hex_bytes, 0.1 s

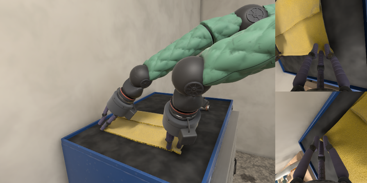R -145 269 580, -62 75 21, 63 33 70, 15. L 89 269 432, -5 87 48, 90 25 -36, 21. Camera 289, -1 24 97, 100 6 0

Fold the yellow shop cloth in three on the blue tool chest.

8008157FF808808800ECA7F08037FB7FB8017F6E16
